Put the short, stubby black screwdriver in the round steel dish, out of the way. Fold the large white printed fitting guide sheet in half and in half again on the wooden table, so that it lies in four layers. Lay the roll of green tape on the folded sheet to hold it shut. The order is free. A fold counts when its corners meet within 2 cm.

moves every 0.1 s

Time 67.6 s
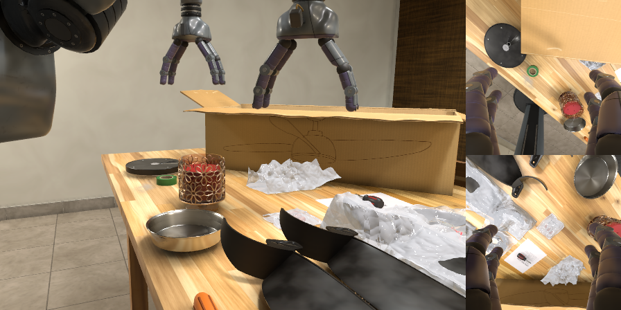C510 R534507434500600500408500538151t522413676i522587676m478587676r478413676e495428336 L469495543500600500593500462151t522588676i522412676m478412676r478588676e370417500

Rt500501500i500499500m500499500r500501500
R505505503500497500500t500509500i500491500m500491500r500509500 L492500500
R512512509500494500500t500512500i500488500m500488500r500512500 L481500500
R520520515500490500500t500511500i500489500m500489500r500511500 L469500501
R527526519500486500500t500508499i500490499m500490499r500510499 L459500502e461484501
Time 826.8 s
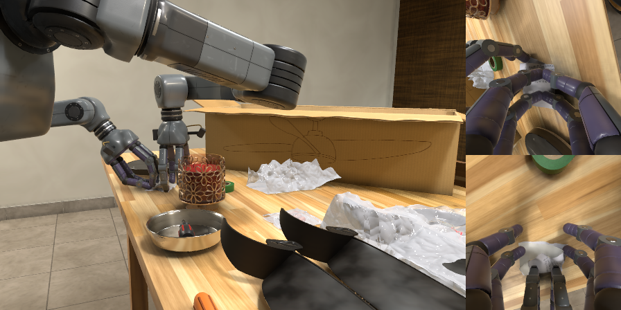C510 R459568517505600499497499400067t522457676i522543676m478547677r478456676e519496433 L440568518564577497424564504000t522505675i522492675m478492676r478505675e293524493

R503491499m500502500
R504489500500498499500t500498500i500502500m500498499r500499499
R504490500m500496499
R504490501500499500500t500503500i500497500r500504499
R506490504500498500500t500504500m500495500e502492501
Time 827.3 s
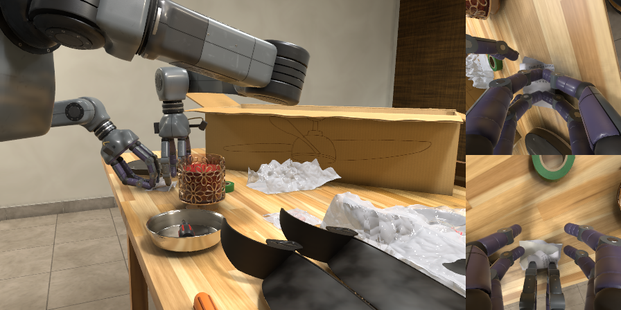C510 R461562517505600500501500400070t522455676i522544676m478546676r478455676e521494432 L440568518564577497424564504000t522505675i522492675m478492676r478505675e293524493

R508490508t500505500i500495500m500495500r500505500
R509490509500499500500t500505500i500495500m500495500r500505500
R508491509500498500500t500504500m500495500
R505495506t500501500i500499500m500499500r500501500
Rt500505499i500493499m500492499r500508499
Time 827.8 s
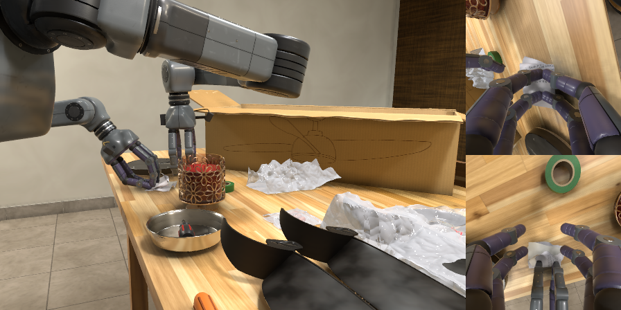C510 R464557521506600500504500400058t522462676i522539676m478540676r478461676e521491434 L440568518564577497423564504000t522505675i522492675m478492676r478505675e293524493

Rt500501500i500499500m500497500r500501500
Rt500504499i500495499m500494499r500505499
R500500501500499500500t500500501i500500501m500500501r500500501
R497500504499493500500r500499500
R494501508498487500500m500500501r500500501
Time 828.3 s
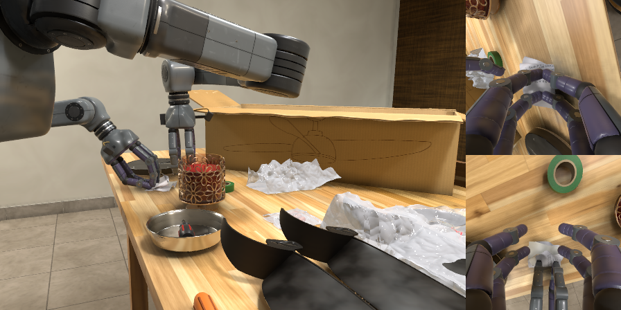C510 R464557521506600500509499400052t522464676i522535676m478536676r478465676e520491435 L440568518564577497423564504000t522505675i522492675m478492676r478505675e293524493

R493501511498484500500t500501500m500499500
R493501511498483499500i500499500r500500501
R493501510498483499500t500505499i500494499m500494499r500505499
R493501510498484499500t500503500i500497500m500497500r500502500
R493501510498484500500t500504499i500494499m500493499r500507499
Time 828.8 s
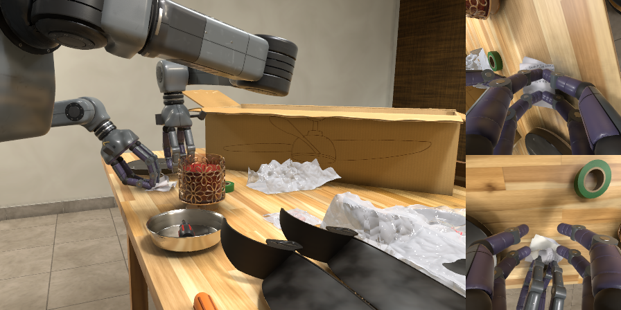C510 R460557527507600497539495408045t522468676i522532676m478532676r478467676e516490442 L440568518564577497423564504000t522505675i522492675m478492676r478505675e293524493

R493501510498484500500t500499500i500501500m500501500r500500501
R493502508499485499500t500499500i500501500m500501500r500499500
R493503505499487498500
R494504504498488498500
R493504504498487499500
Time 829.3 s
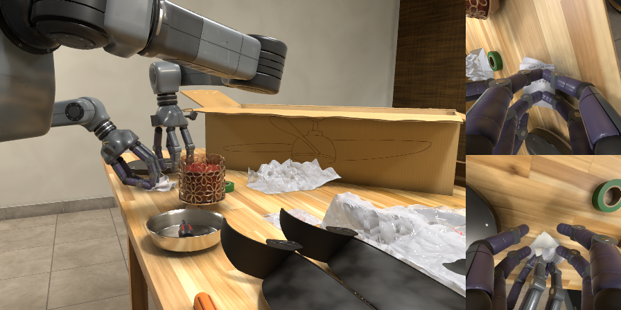C510 R456558530510599496563490423046t522467676i522532676m478532676r478467676e512490448 L440568518564577497424564504000t522505675i522492675m478492676r478505675e293524493

R493505504498487498500
R494505504498489498500
R496505501499493499500
R499505496499498499500
R500506494499500498500
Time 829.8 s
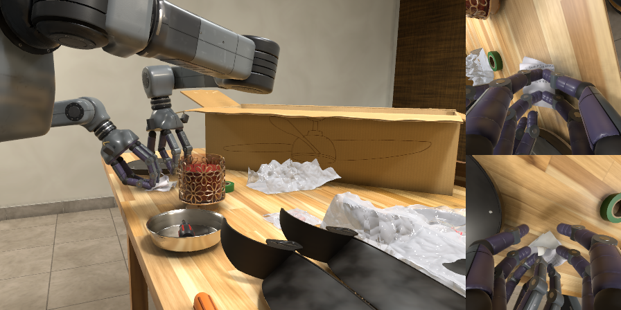C510 R453561531514599495574486435046t522467676i522532676m478532676r478467676e509490451 L440568518564577497424564504000t522505675i522492675m478492676r478505675e293524493

R500506495
R500504498499500500500
hold
hold
hold
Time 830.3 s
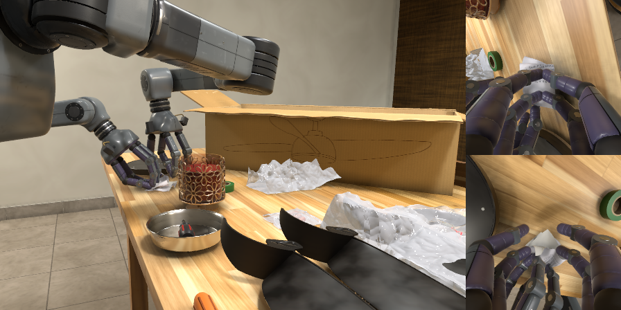C510 R453562529515599494574484435046t522467676i522532676m478532676r478467676e509490451 L440568518564577497424564504000t522505675i522492675m478492676r478505675e293524493

R501501499
R503501498
R504501497
R504501497
R505501498
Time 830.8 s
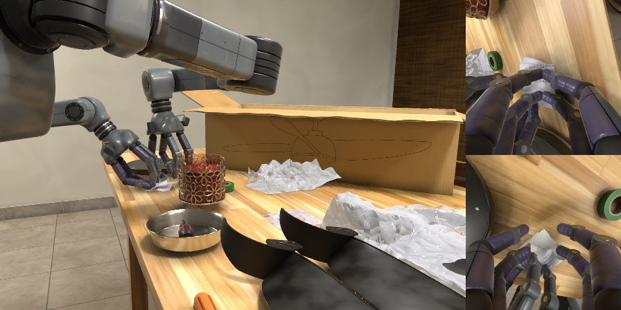C510 R455563528515599494574485435046t522467676i522532676m478532676r478467676e510490449 L440568518564577497424564504000t522505675i522492675m478492676r478505675e293524493

R506501499
R506500499
R506500499
R506501499
R506502499
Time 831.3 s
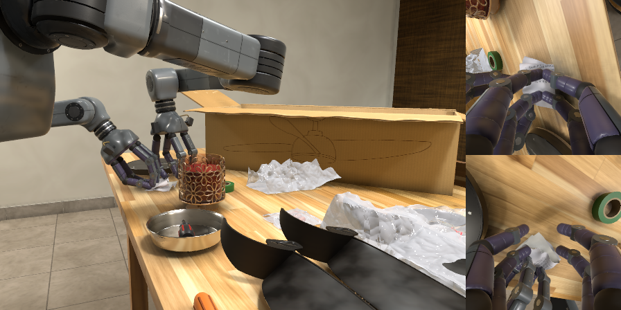C510 R458563527515599494574485435046t522467676i522532676m478532676r478467676e512490447 L440568518564577497424564504000t522505675i522492675m478492676r478505675e293524493

R507503498
R506503498
R504502500
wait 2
R500500500
hold
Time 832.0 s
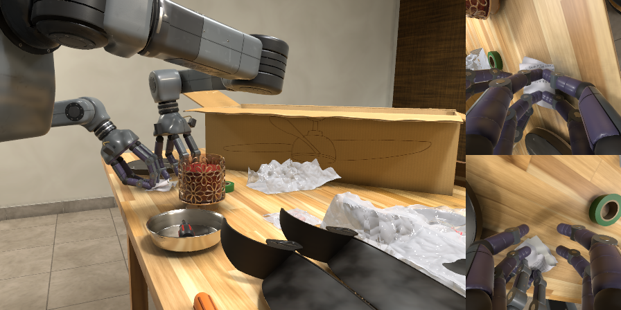C510 R460563526515599494574485435046t522467676i522532676m478532676r478467676e513490446 L440568518564577497424564504000t522505675i522492675m478492676r478505675e293524493

R501502501499500499500
R502505502499500498500
R502506502499500498500
R502506502499500499500
R502505502498500499500
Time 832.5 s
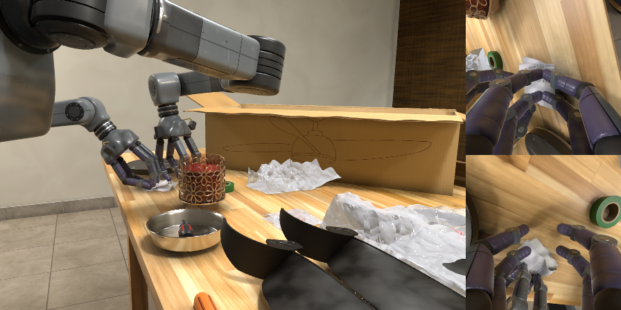C510 R460566527518598492574481435046t522467676i522532676m478532676r478467676e512490448 L440568518564577497424564504000t522505675i522492675m478492676r478505675e293524493

R502505501498500498500
R501505501
R501504501499500499500
R503504501
R504504502
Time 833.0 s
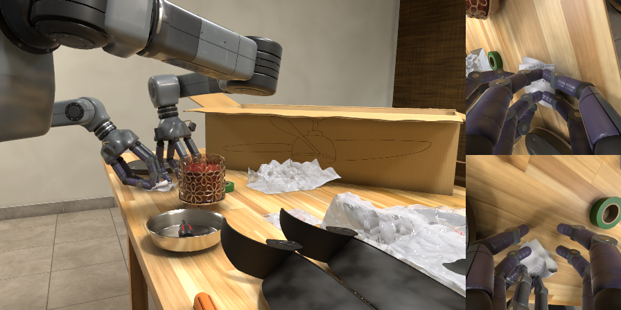C510 R461567527519598490574479436046t522467676i522532676m478532676r478468675e510490449 L440568518564576497424564504000t522505675i522492675m478492676r478505675e293524493

R504503502500501499500
R505503502r500499501
hold
R503503501r500498502
hold
hold
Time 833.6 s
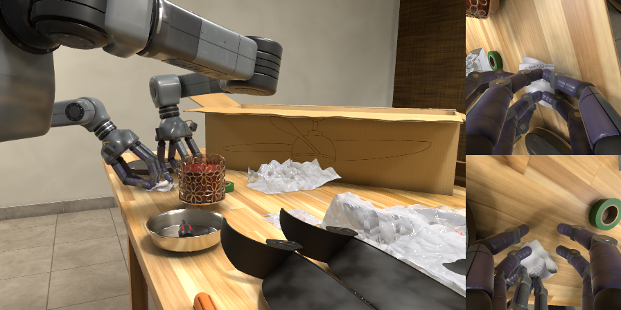C510 R461567528519598490573479435046t522467676i522532676m478532676r478469676e511490449 L440568518564576497424564504000t522505675i522492675m478492676r478505675e293524493

R503499500
R504495500501502500500
R503492500502503501500r500498501
R501491499502503501500r500499500
R500493497502508502500r500501499
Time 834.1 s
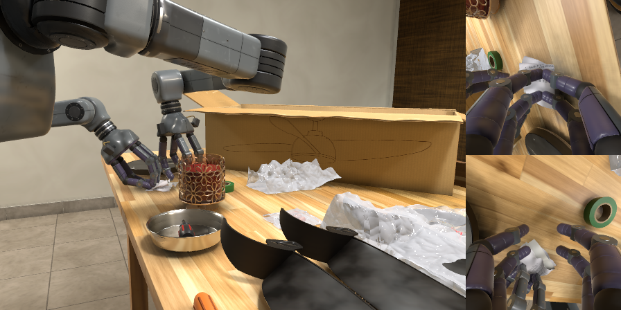C510 R462563527517598491570482431046t522467676i522532676m478532676r478466677e512489447 L440568518564577497424564504000t522505675i522492675m478492676r478505675e293524493

R500495496503514503500
R500496495504516503500
R500497494504516503500
R499497494504516503500
R499497495504516503500
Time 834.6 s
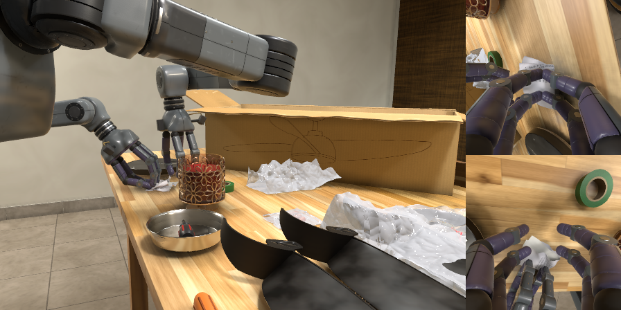C510 R462561524509599495546491412046t522467676i522532676m478532676r478468676e516490441 L440568518564577497424564504000t522505675i522492675m478492676r478505675e293524493

R498499496503515502500
R497500496502515501500
R496501496502515501500
R496501497502514501500
R497501497502514501500
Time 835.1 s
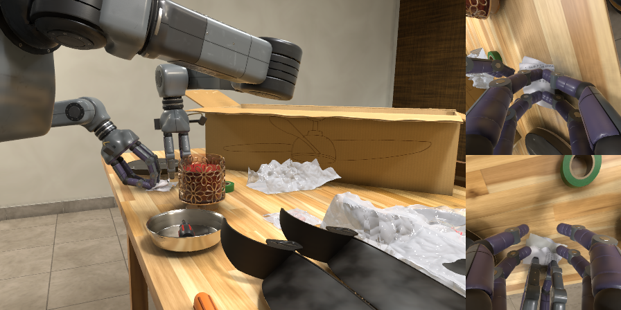C510 R460561522506600498519497402046t522467676i522532676m478532676r478468676e518492438 L440568518564577497424564504000t522505675i522492675m478492676r478505675e293524493

R496501496502515500500
R496501496501515500500
R496501497501513501500
R498501498501508501500
hold
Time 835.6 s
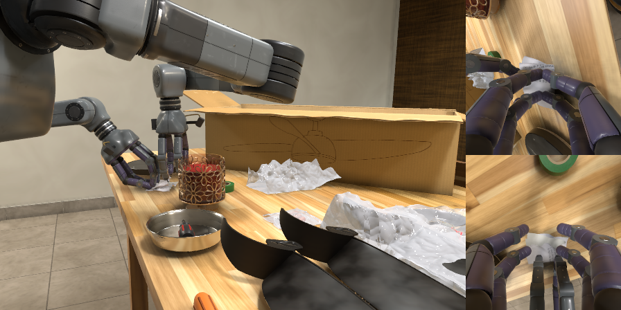C510 R458561520505600499497500400046t522467676i522532676m478532676r478468676e519493436 L440568518564577497424564504000t522505675i522492675m478492676r478505675e293524493

R500500501
hold
hold
hold
R500504500498501500500
R500508501496502500500t500501500i500499500m500499500r500502500
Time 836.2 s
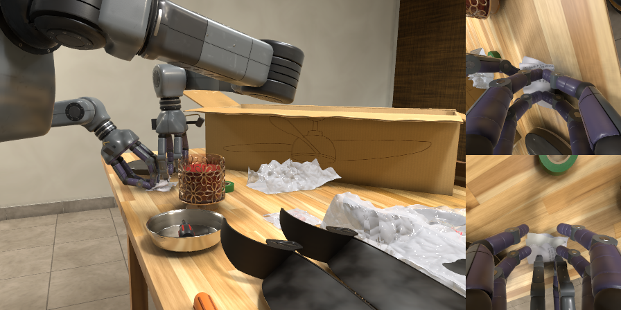C510 R458561520505600498497498400046t522467676i522532676m478532676r478468676e518494437 L440568518564577497424564504000t522505675i522492675m478492676r478505675e293524493

R500510501496503500500r500501500
R500510501496503500500
R499510501496503500500
R499509501497502500500t500499500i500501500m500501500r500499500
R499508500
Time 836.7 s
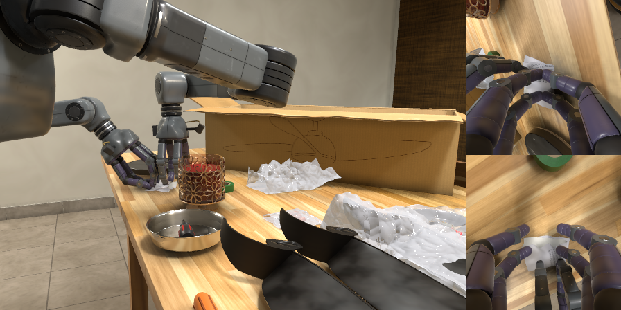C510 R458566520505599490492491401044t522468676i522532676m478532676r478469676e515496440 L440568518564577497423564504000t522505675i522492675m478492676r478505675e293524493

R499506500502501500500t500498500i500502500m500502500r500498500
R499505500504500500500
R500505499504500500500t500498500i500503500m500503500r500496500
R500505498504500500500
R499505498504500500500t500497500i500503500m500504500r500493500
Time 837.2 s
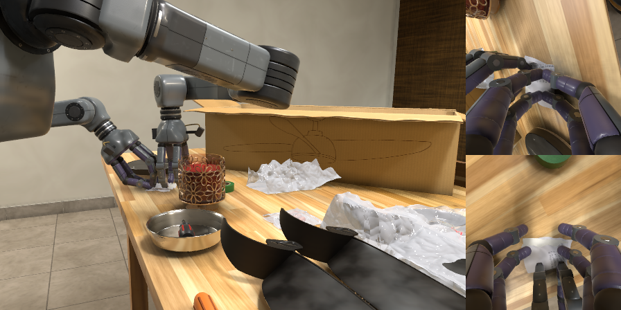C510 R457568520505600496492496400050t522466676i522535676m478535675r478467675e517496437 L440568518564577497424564504000t522505675i522492675m478492676r478505675e293524493

R500504498m500504501r500493501
R500504498501499500500t500496500i500504500m500507501r500491501
R500504499m500508501r500491501
R500504498500499499500t500496500i500504500m500511501r500489501
R500504498m500512501r500488501
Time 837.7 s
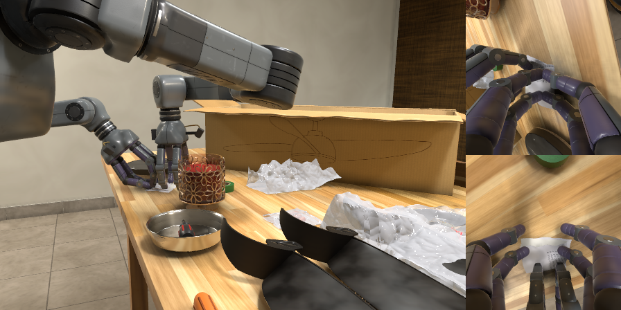C510 R457568519505600499493499400059t522461676i522539676m478535675r478464675e518496435 L440568518564577497424564504000t522505675i522492675m478492676r478505675e293524493

R500504498500499500500t500496500i500504500m500514502r500486502
R501503497500498500500m500515502r500487501
Rm500517502r500487501
R501504498m500518502r500490501
Rm500519502
Rm500520502
Rm500521501
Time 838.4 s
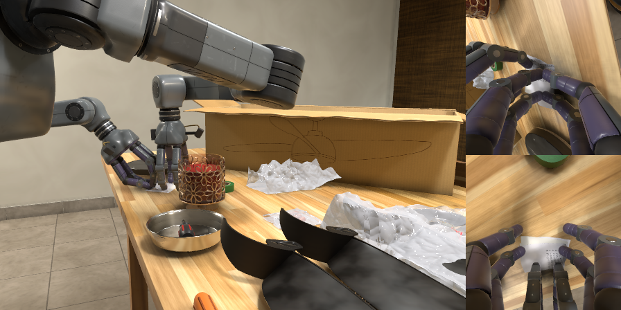C510 R457568518504600500494500400066t522457676i522542676m478537675r478456676e519496435 L440568518564577497424564504000t522505675i522492675m478492676r478505675e293524493

Rm500522501
Rm500522501r500492501
Rm500521501
hold
L500506499
Rr500493501 L499502499e499496502
Rm500520501r500493502 L499498499
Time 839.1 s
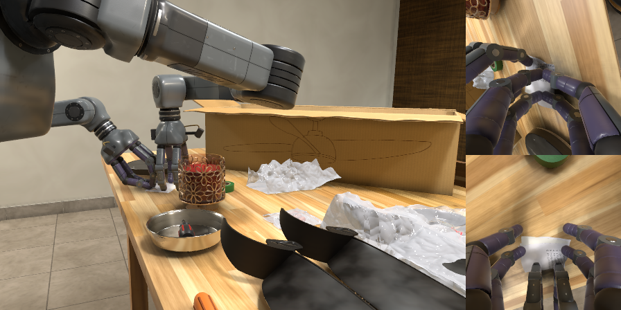C510 R457568518504600500494500400066t522457676i522542676m478543676r478457676e519496435 L440568518564577497423564504000t522505675i522492675m478492676r478505675e293523493

L497494501499498500500
Rm500518501r500491502 L496492502499497500500
L497495505499496501500t500481490
Rm500516501r500489501 L499498508498496503500
Rm500515501r500488501 L501499509497496503500
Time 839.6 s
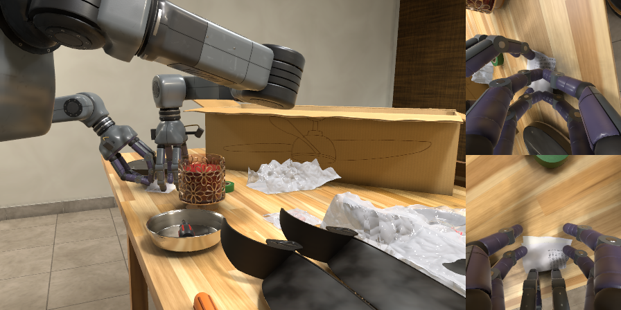C510 R457568518504600500494500400066t522457676i522542676m478545676r478460676e519496434 L439565520563578499422563498000t522505675i522492675m478492676r478505675e293522494

Rr500487501 L500500509497496503500
Rm500514501 L500500509497495503500
Rr500486501 L500500509497496503500
Rm500513501 Lt500485492i500525487m500525487r500476487
Lt500491495i500516492m500516492r500485492
